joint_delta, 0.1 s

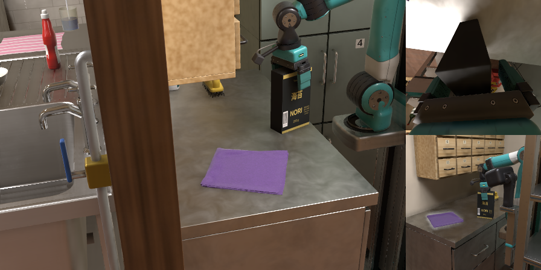R joints 2 -12 127 8 71 -30, 469 -128 152, -12 -4 -99, 35 -94 -1, 94. Torso joints 537. Camera 995 1170 690, -17 -87 -46, -97 22 -5

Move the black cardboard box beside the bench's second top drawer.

R500500500500500500460
